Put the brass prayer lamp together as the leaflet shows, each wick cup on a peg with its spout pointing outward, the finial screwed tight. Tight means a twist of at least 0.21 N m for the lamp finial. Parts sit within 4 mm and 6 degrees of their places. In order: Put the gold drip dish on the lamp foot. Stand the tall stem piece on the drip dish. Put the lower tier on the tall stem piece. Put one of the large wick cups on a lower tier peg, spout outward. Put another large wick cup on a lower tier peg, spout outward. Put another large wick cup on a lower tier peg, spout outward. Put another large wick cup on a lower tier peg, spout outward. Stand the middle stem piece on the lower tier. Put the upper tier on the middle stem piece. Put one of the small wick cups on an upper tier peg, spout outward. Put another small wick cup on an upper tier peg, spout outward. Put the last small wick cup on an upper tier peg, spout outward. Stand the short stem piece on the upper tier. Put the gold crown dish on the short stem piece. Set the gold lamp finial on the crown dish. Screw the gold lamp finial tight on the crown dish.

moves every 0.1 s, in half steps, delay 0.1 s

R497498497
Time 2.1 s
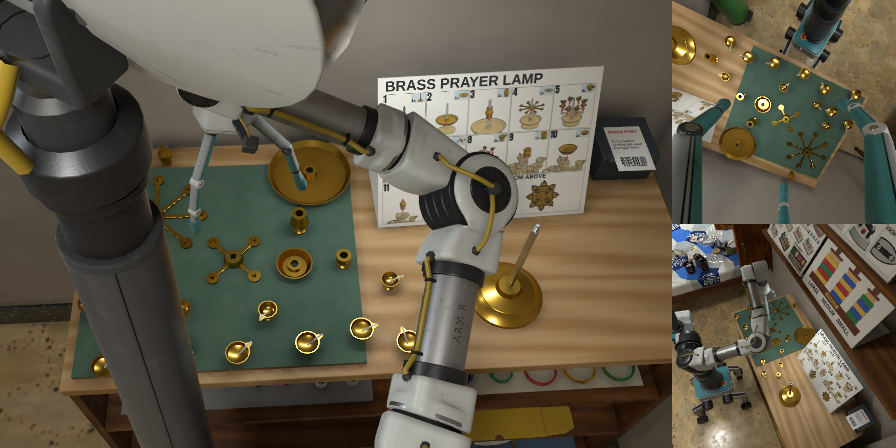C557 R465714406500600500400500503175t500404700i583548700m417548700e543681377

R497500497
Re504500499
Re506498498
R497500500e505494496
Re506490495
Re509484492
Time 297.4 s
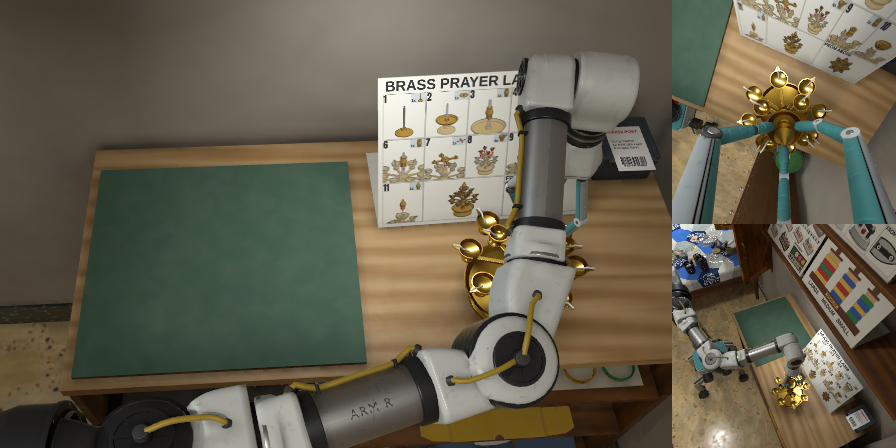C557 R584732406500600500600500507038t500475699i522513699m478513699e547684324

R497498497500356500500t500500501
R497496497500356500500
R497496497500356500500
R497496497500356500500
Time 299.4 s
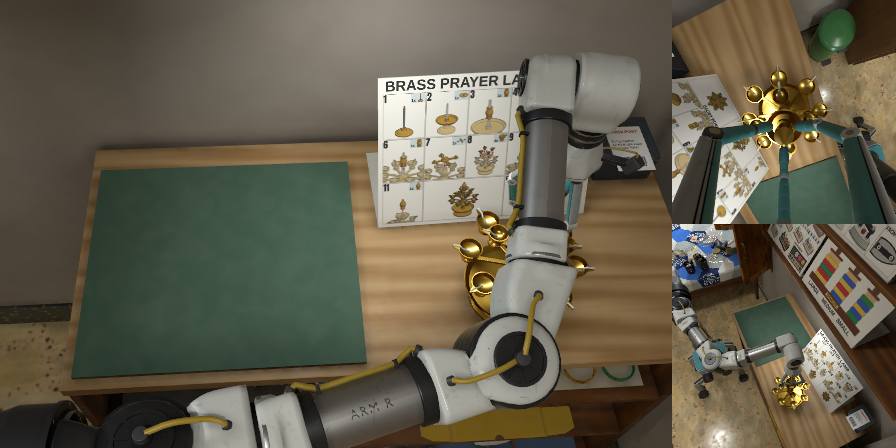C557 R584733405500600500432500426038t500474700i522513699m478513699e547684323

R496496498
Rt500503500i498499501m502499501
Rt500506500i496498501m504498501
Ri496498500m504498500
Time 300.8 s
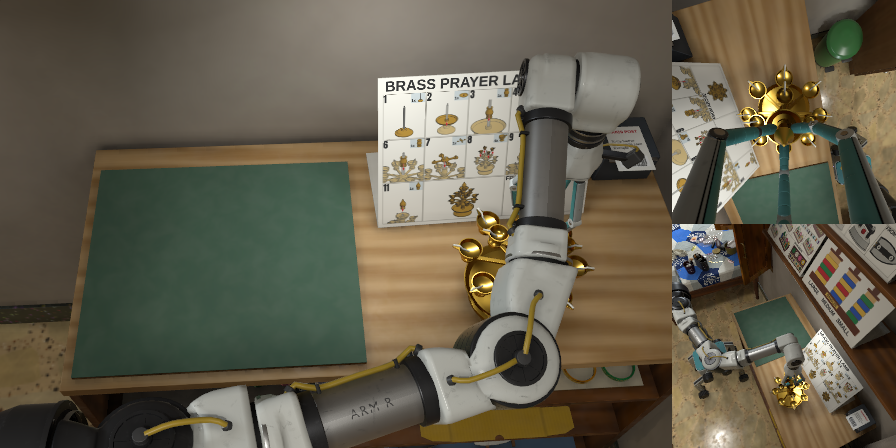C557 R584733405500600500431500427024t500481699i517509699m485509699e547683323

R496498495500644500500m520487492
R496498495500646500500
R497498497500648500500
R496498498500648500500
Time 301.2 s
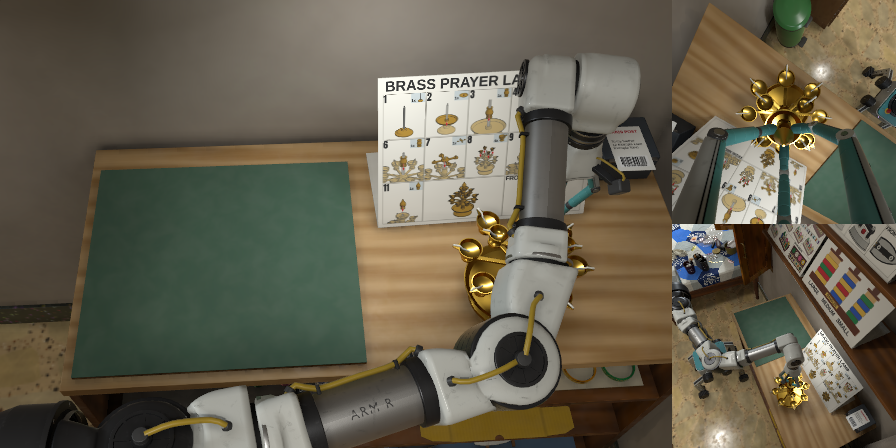C557 R584733405500600500400500495024t500482699i516509699m484509699e547684323

R495498497500648500500
R495498497500648500500e499498508
R495498497500648500500
R496498498500648500500
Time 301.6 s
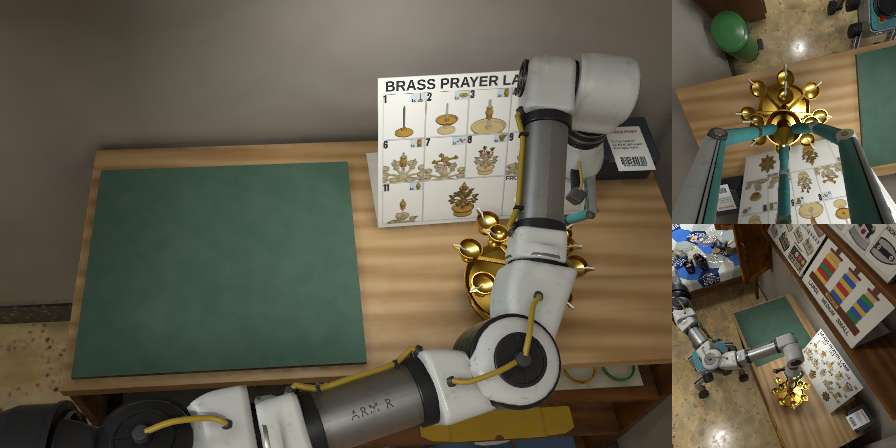C557 R584733405500600500427500568024t500482699i516509699m484509699e547684323

R497498497500646500500
R496498498500646500500
R496498498500646500500
R495496497500648500500
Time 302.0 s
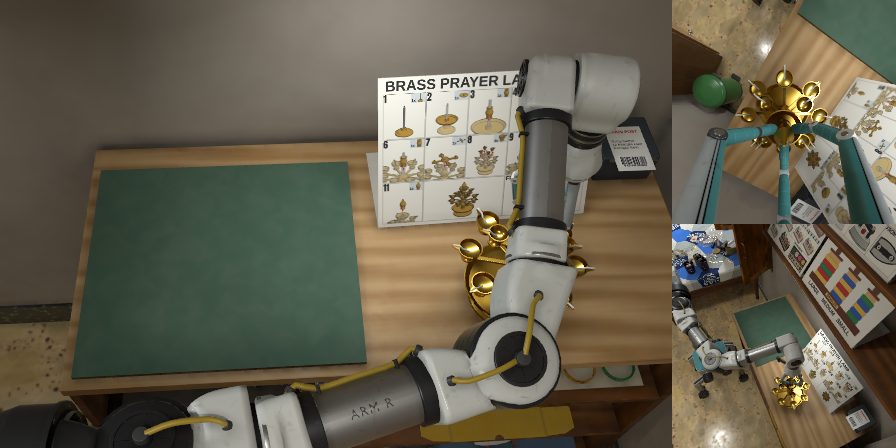C557 R584733405500600500498500600024t500482699i516509699m484509699e547684323

R495496497500648500500
R496496498500648500500e498496507
R496496498500648500500
R497496497500648500500
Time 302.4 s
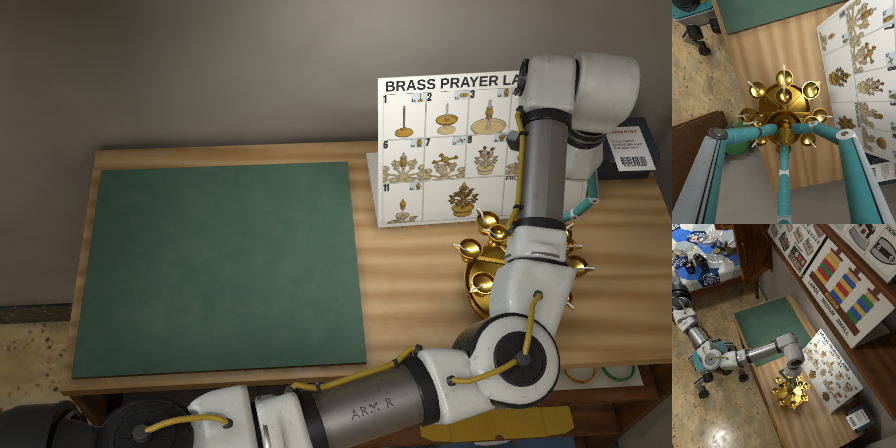C557 R584733405500600500571500571024t500482699i516510699m484509699e547684324

R497496497502648499500
R496496498502646499500
R496496498502646499500
R497496497500646500500
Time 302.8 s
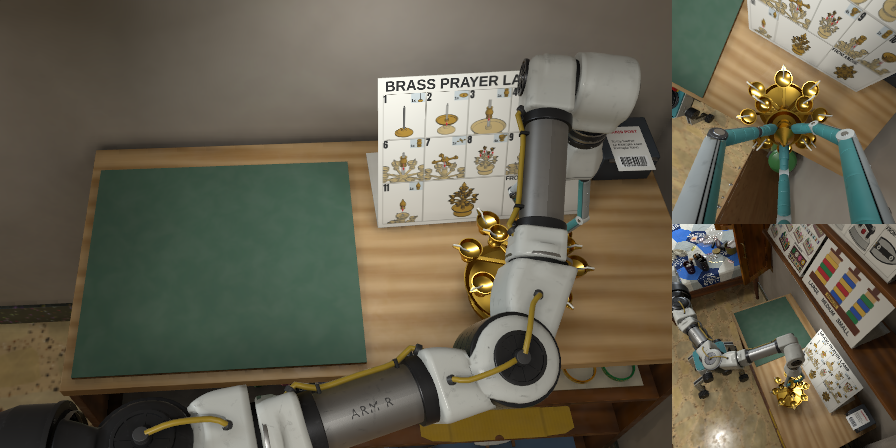C557 R584733405500600500600500499024t500482699i516510699m484509699e547684323

R497496497500648500500
R497496497500648500500i480487492m520486492
R496496498500648500500
R496496495500640500500
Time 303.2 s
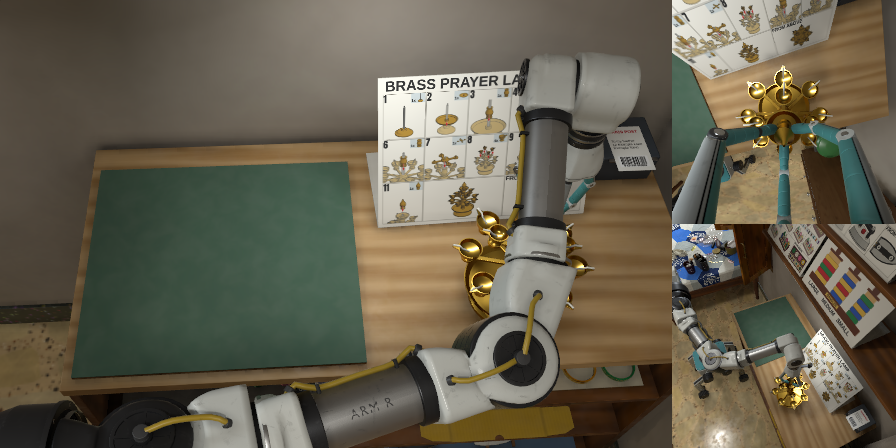C557 R584733405500600500569500427024t500482699i516509699m484509699e547684324

R496496498500604500500
hold
hold
hold
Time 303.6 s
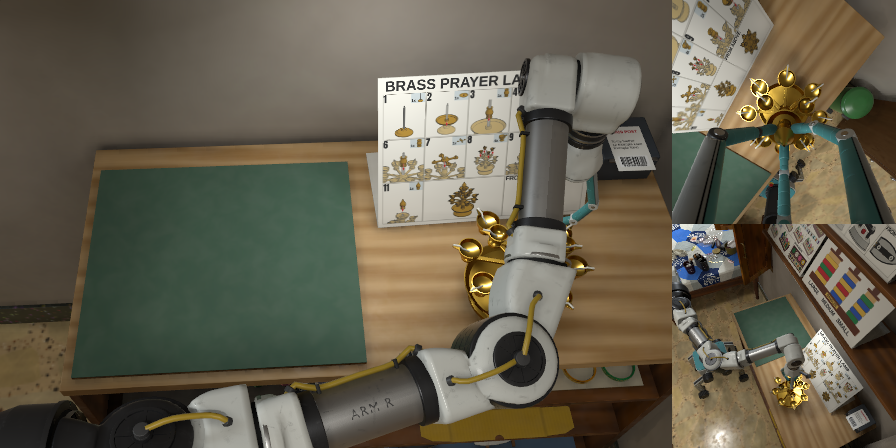C557 R584733406499600500513500401024t500482699i516509699m484509699e547685324

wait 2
Rt500508497i489493496m510492496
R497494497t500499500i500500501m500500501
Ri501500500m499500500
R497496497502494499500t500499500i501501500m499501500
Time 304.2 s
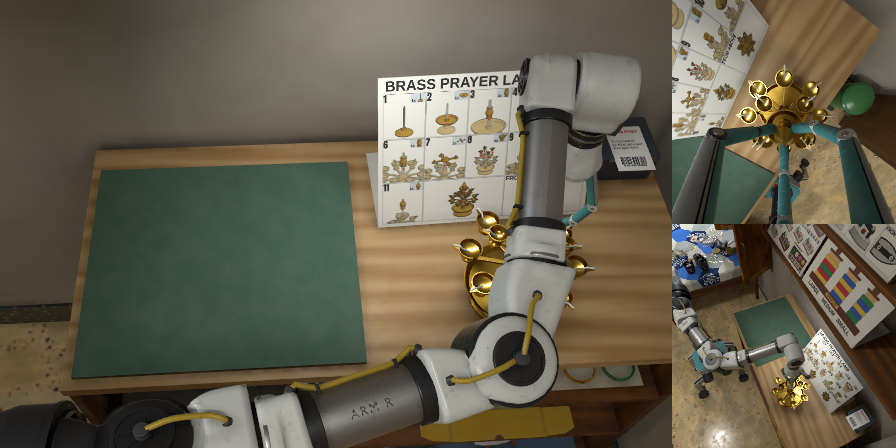C557 R584733406499600500511500401027t500480699i518510700m483510700e547685324

R496498495502456499500t500498500i501501499m499501499
R496498495500412500500t500497500i502501500m498501500e498498504
R496496495500378500500t500496500i503501500m497502500
R496496498500362500500i503501500m496502500
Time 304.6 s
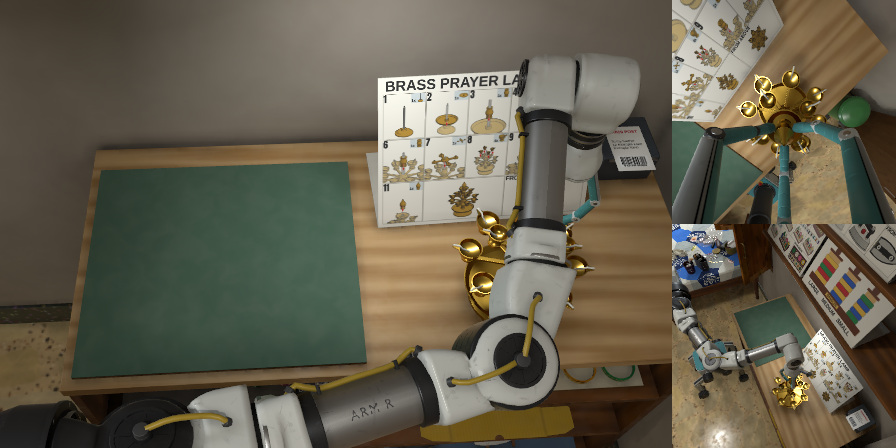C557 R584733405500600500536500407031t500478699i519511699m482511699e547685323

R496496498500356500500i502501500m497501500
R497498497500354500500t500499501
R497498497500352500500t500499501i501501500
R497498497500352500500
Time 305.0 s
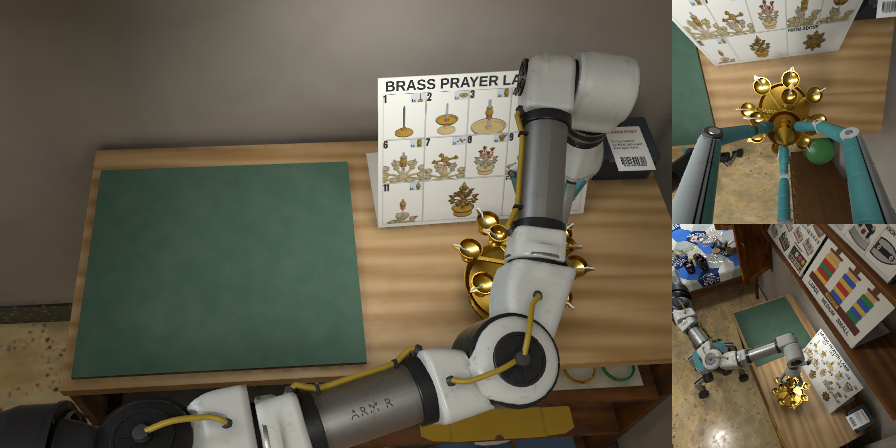C557 R584733406500600500591500459037t500475699i522512699m478513699e547684324

R497496497500354500500e498498507
R497496497500354500500
R497496497500354500500
R495496497500352500500
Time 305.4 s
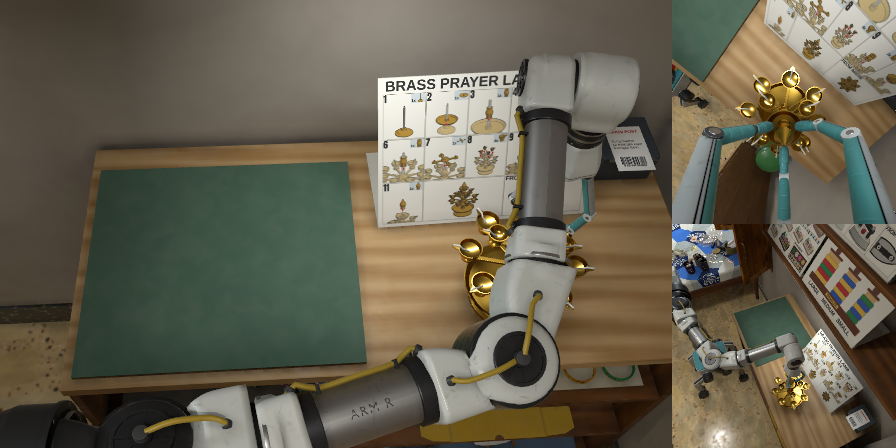C557 R584733406500600500593500536038t500475700i523513699m478513699e547684323

R495498497500352500500
R497496497500354500500
R497496497500354500500
R497496497500354500500
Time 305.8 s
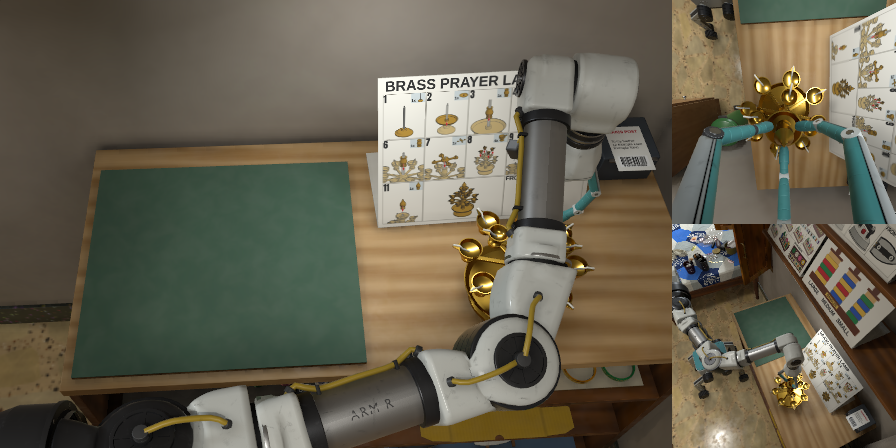C557 R584733405500600500539500592038t500475700i523513699m478513699e547684323

R496498498500352500500e499496508
R497498497500352500500
R497496497500354500500
R497496497500354500500
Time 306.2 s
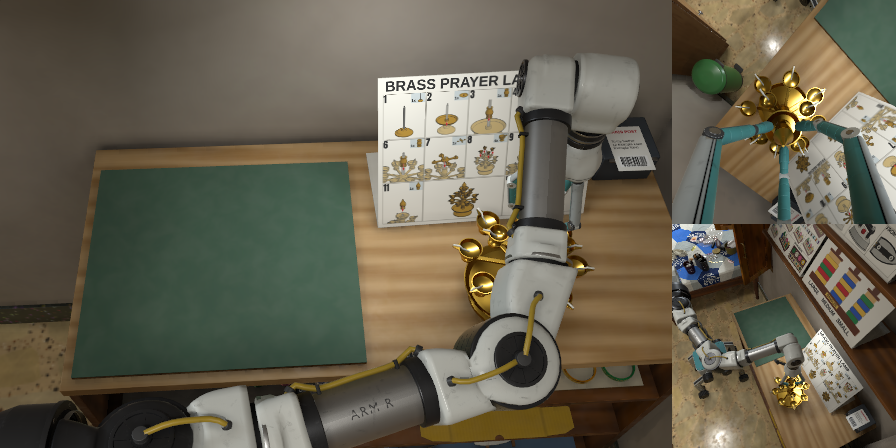C557 R584733406500600500461500592038t500475700i523513699m478513699e547684323

R497496497500354500500
R497498497500352500500
R497498497500352500500
R496498498500352500500
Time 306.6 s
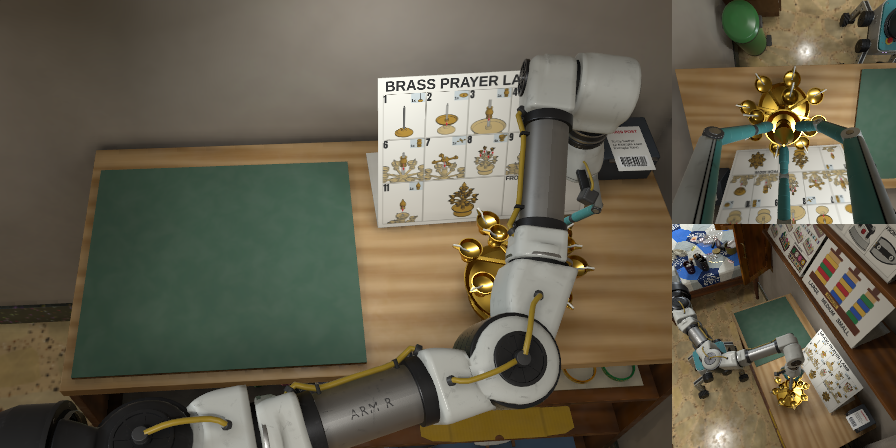C557 R584733405500600500407500536038t500475700i523513699m478513699e547684323

R496496498502354499500
R495496497502354499500
R496496495502354499500e501496504
R496496495500360500500
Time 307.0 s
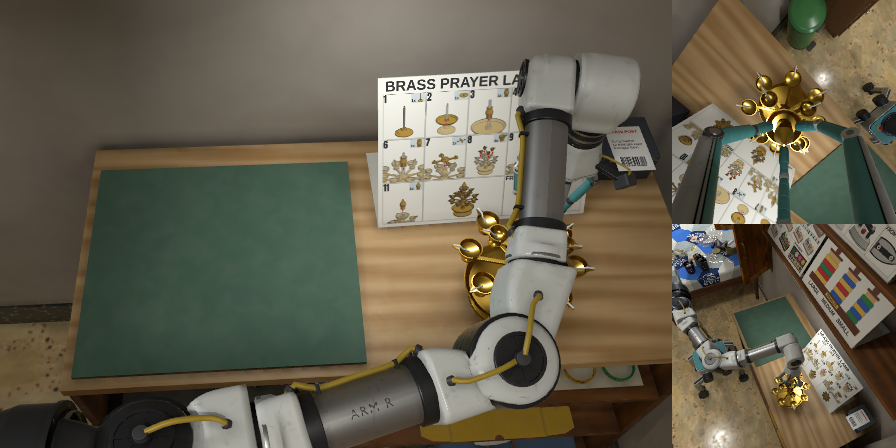C557 R584733406500600500409500458038t500475700i523513699m478513699e547684323

R497496497500398500500
R497496497500440500500
hold
Rt500503500i498499500m502499500
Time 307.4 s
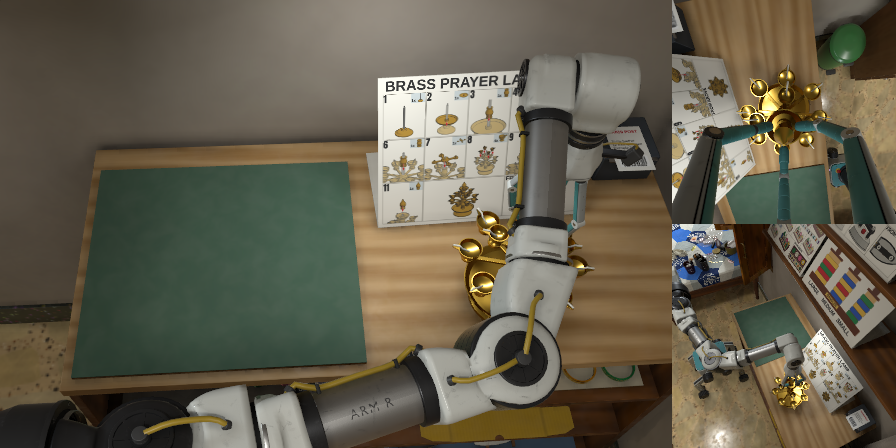C557 R584733405500600500443500418038t500475700i523513699m478513699e547683323

Rt500506500i496498500m504498500
hold
Rt500505500i496498500m504498500
Rt500501499i496498500m504498500
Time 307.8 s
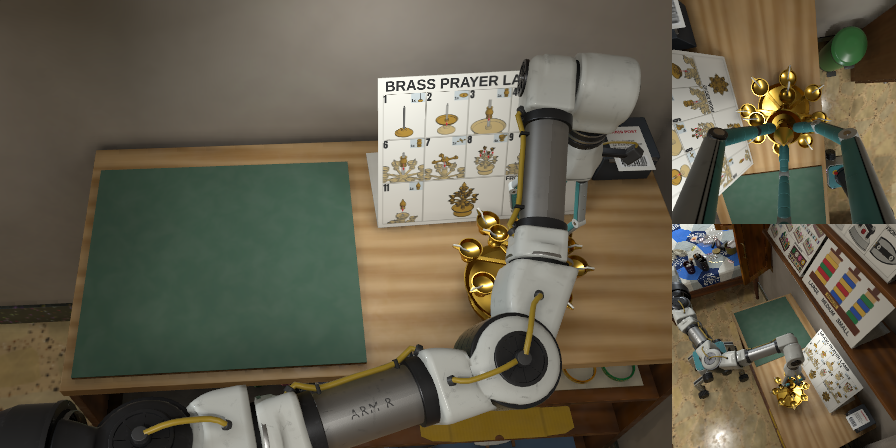C557 R584733405500600500445500417030t500479700i519511699m482511699e547683323

Rt500503499i498498500m502499500
Rt500510497i490494497m510494497
Rt500517495i482490493m517489493
Rt500519493i479488491m521487491
R497498497t500518494
R497498497500508500500m519488492
R497498497500544500500
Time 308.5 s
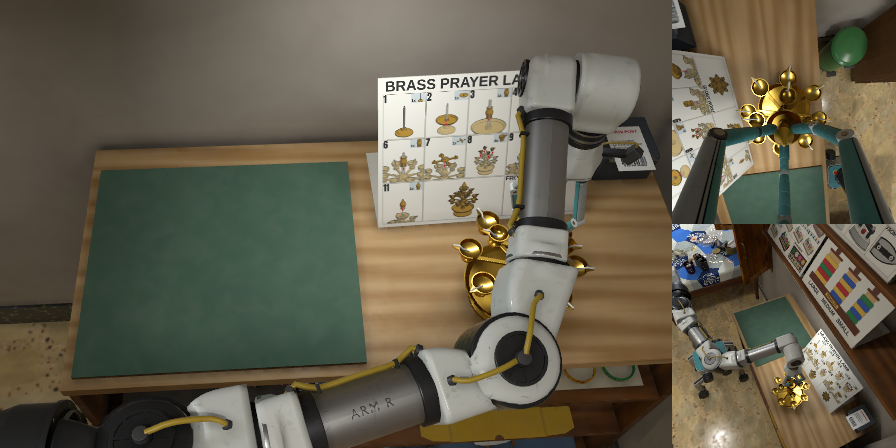C557 R584733405500600500445500417024t500482699i516510699m485510699e547683323

R496498498500588500500m519487492
R495498497502624499500
R495498497502640499500t500512497i487492495m513491495
R496498495500644500500t500513496i486491494m514490494
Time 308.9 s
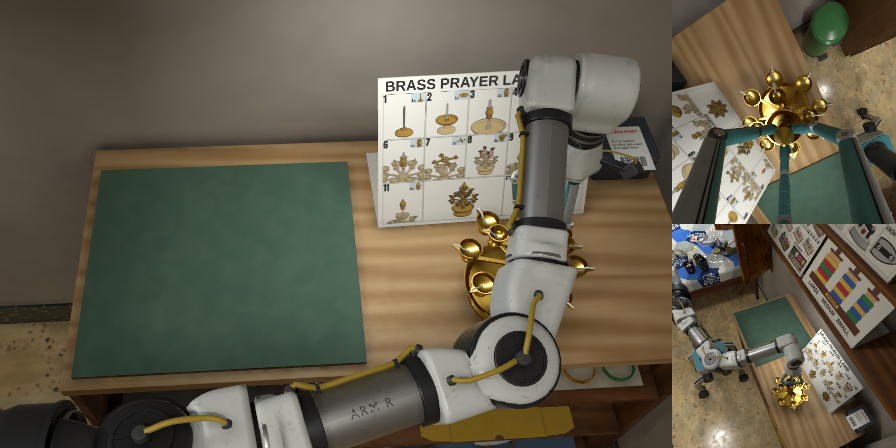C557 R584733406500600500414500449024t500482699i516509699m485510699e547683323

R497498497500646500500t500512496i487492495m512491495e498500510
R497498497500648500500t500514496i485491494m515489494
R497498497500648500500t500516495i483490493m517488493
R497498497500648500500i481489492m518487492
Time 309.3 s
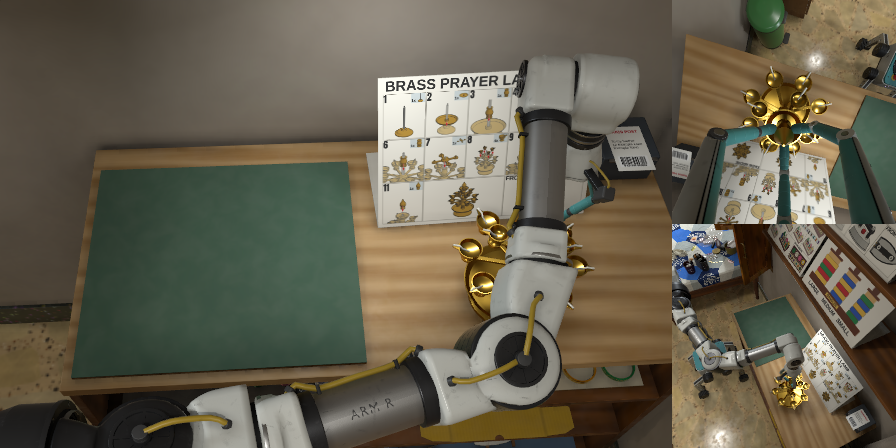C557 R584733406500600500403500526024t500481699i516509699m484510699e547683323

R497498497500648500500t500518494i481488492m519487491
R496498498500648500500
R496498495500646500500
R495496497500646500500e498500507
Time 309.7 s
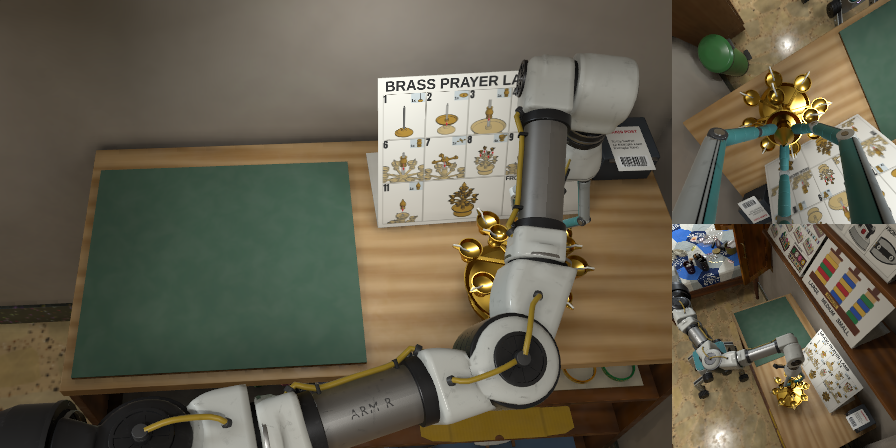C557 R584733406500600500452500588024t500482699i516509698m485510698e547684323

R495496497500646500500
R496496498500648500500
R497496497502648499500
R496496498502648499500
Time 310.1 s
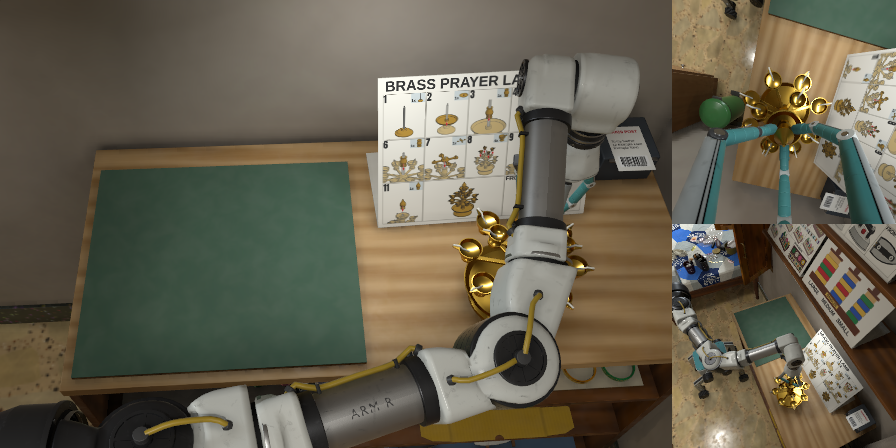C557 R584733405500600499529501596024t500482699i516510698m484510698e547684323

R495496497502648499500
R497496497500648500500t500517495i481487492m519486492
R497496497500646500500
R496496498500646500500e498498510
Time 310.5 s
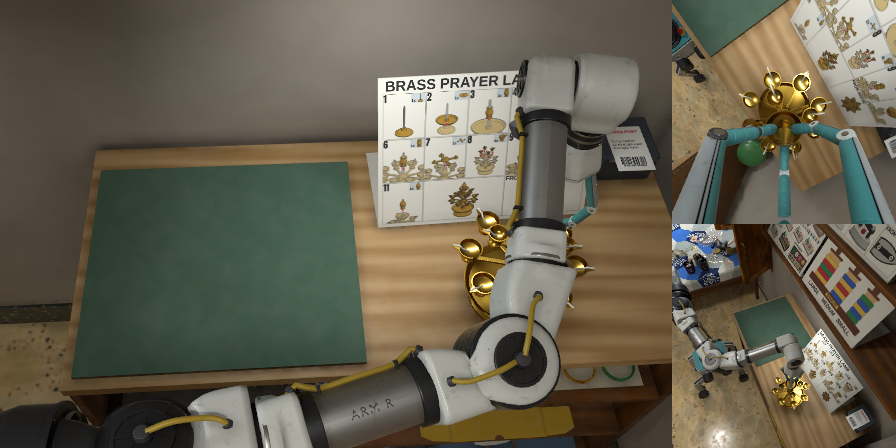C557 R584733405500600500589500546024t500482699i516510698m484510698e547684323

R495496497502646499500
R496496495502648499500
R497496497500648500500
R496496498500648500500t500511497i487491495m512489495
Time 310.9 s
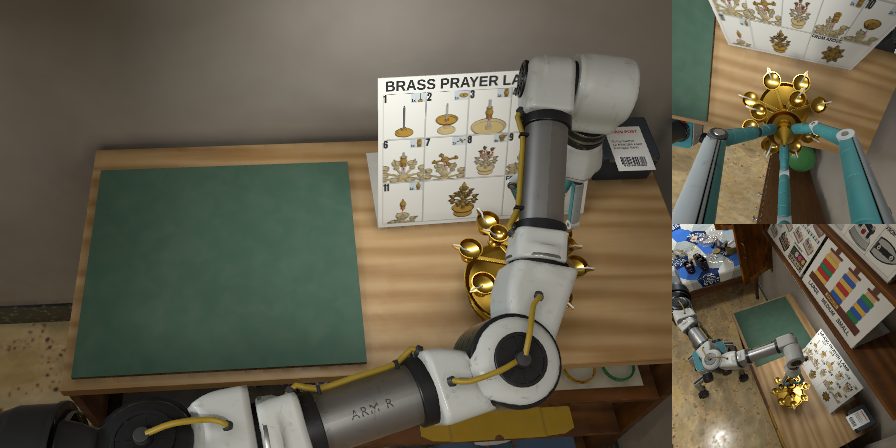C557 R584733405500600500595500469024t500482699i516510699m484510698e547684323

R496496498500648500500
R495496497500648500500
R495496497500640500500
R496496498500602500500
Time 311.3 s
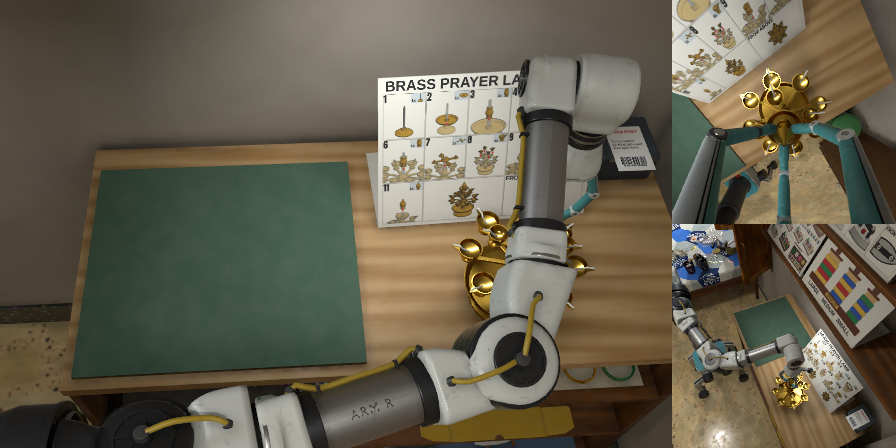C557 R584733405499600500543500410024t500481699i516510699m484509698e547684323

R496496498500560500500
hold
hold
hold
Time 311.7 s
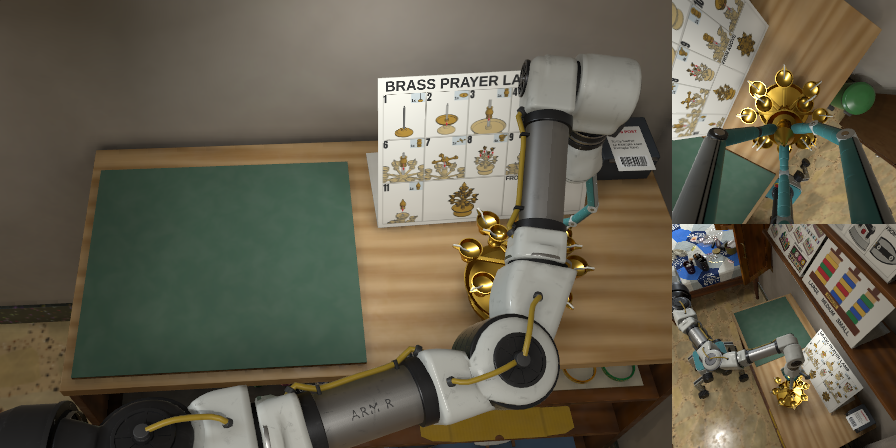C557 R584733405499600500509500400024t500481699i516510699m484509698e547685324

hold
Rt500506499i493496498m506495498
R497494497t500499500i499500500m500500501
Ri501500500m499500500
R497496497500492500500t500498500i501500500m499500500
R497498497500456500500t500498500i502501500m498501499
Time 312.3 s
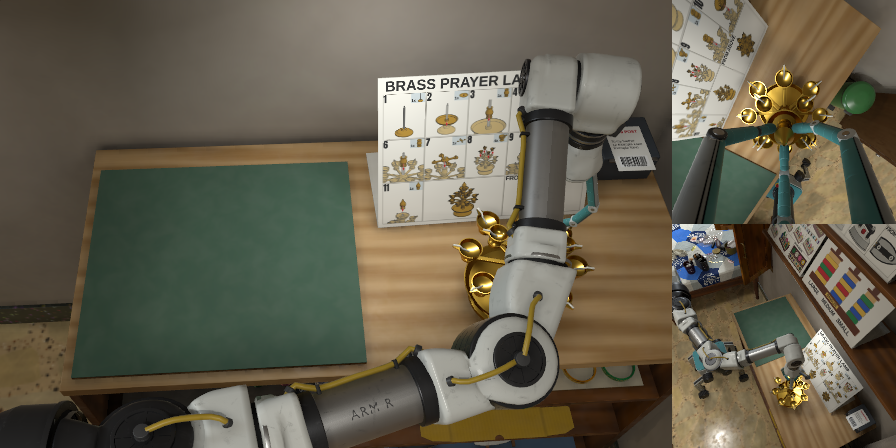C557 R584733406499600500509500400028t500480699i518511699m483511699e547685324

R496498495502412499500t500497500i502501500m498501500e501496504
R496498495502378499500t500497500i503501500m497501500
R496496495502360499500t500497500i502501500m498501500
R497496497500354500500i502501500m498501500
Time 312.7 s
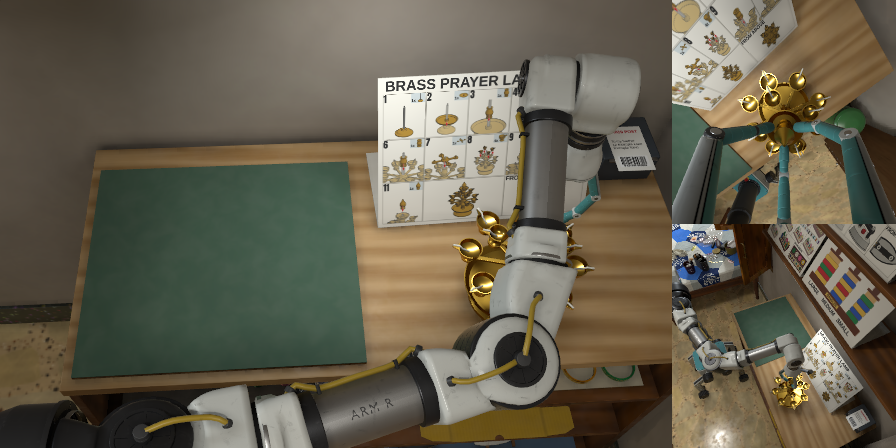C557 R584733405500600500552500414034t500476699i521512699m480512699e547684323

R496496498500352500500m498501500
R496498498500354500500t500499500
R497498497500354500500
R497496497500354500500
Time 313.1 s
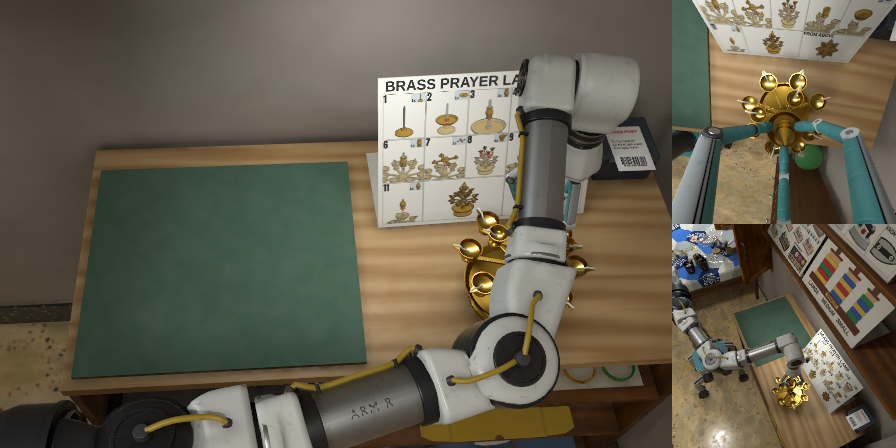C557 R584733406500600500597500477038t500475699i522513699m478513699e547684323

R497496497500352500500e498496507
R496496498500352500500
R496496495500352500500
R496496495500352500500
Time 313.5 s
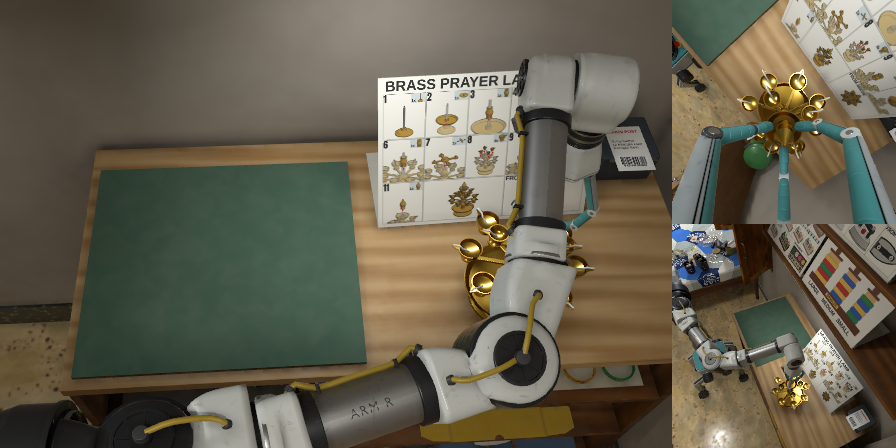C557 R584733406500600500584500554038t500474699i522513699m478513699e547684323

R497498497500352500500
R497498497500354500500
R497496497500354500500
R497496497500354500500
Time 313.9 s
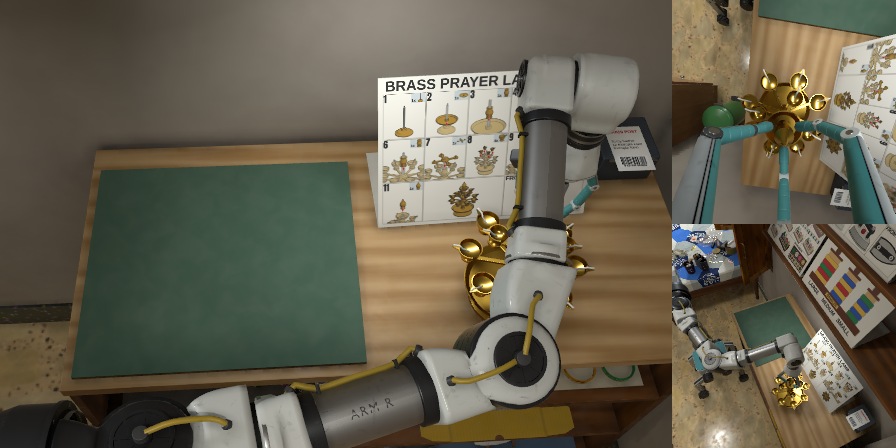C557 R584733405500600500520500598038t500474699i522513699m478513699e547684323

R497496497500352500500
R496498498500352500500
R496498498500352500500
R496498498500352500500e499496506
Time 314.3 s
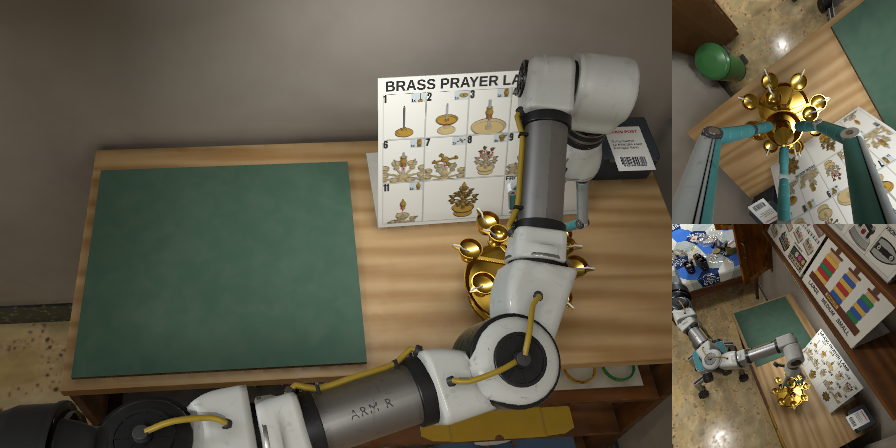C557 R584733405500600500443500582038t500474699i522513699m478513699e547684323

R497496497500352500500
R497496497500354500500
R497496497500354500500
R497496497500354500500
